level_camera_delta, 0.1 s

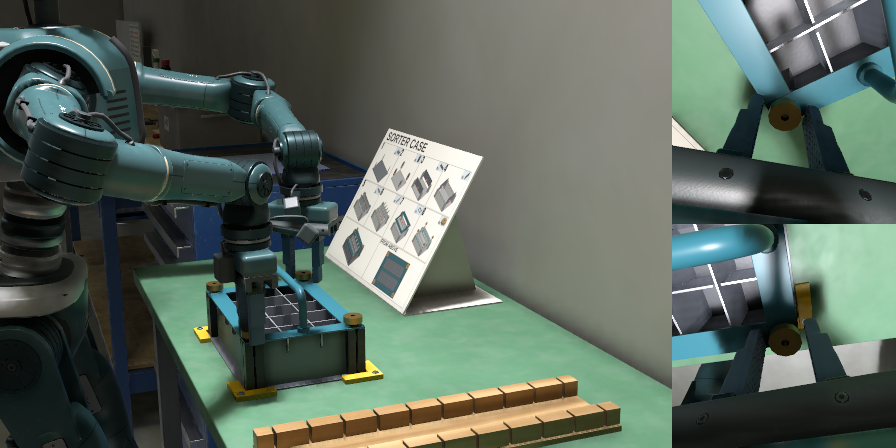R -128 441 1247, 0 100 0, 39 0 -92, 37. L -65 441 1522, 0 100 0, -93 0 36, 37. Base. Camera 529, -1 23 97, 100 3 0

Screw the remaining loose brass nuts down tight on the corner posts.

R500501499500448500500 L500500500500449500500 B500500500
